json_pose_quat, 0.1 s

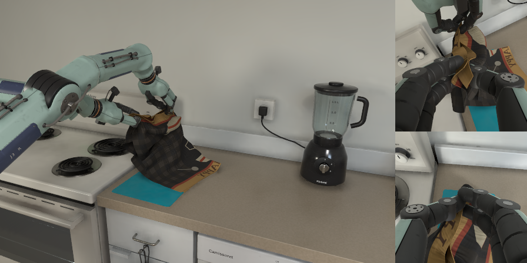R 937 -289 257, 66 -1 -75, 0 -100 1, 0, tips 0 -5 173, 15 4 176, -15 9 177. L 774 -248 253, 91 -16 -39, -28 -92 -26, 0, tips 0 11 176, 15 -4 177, -15 -6 178. Camera -138 -862 569, 88 35 -32, 38 -93 1
{"right": {"position": [0.937, -0.289, 0.257], "rotation": [0.007, 0.935, 0.002, 0.355], "gripper": 0.000, "thumb": [0.000, -0.005, 0.173], "index": [0.015, 0.004, 0.176], "middle": [-0.015, 0.009, 0.177]}, "left": {"position": [0.774, -0.248, 0.253], "rotation": [0.031, -0.810, 0.193, -0.553], "gripper": 0.000, "thumb": [0.000, 0.011, 0.176], "index": [0.015, -0.004, 0.177], "middle": [-0.015, -0.006, 0.178]}}

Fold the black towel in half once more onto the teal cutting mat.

{"right": {"position": [0.938, -0.243, 0.280], "rotation": [0.008, 0.930, 0.002, 0.368], "thumb": [0.000, 0.011, 0.165], "index": [0.015, -0.009, 0.170], "middle": [-0.015, -0.008, 0.169]}, "left": {"position": [0.775, -0.211, 0.267], "rotation": [0.005, -0.823, 0.122, -0.554], "thumb": [0.000, -0.013, 0.164], "index": [0.015, 0.010, 0.169], "middle": [-0.015, 0.014, 0.168]}}
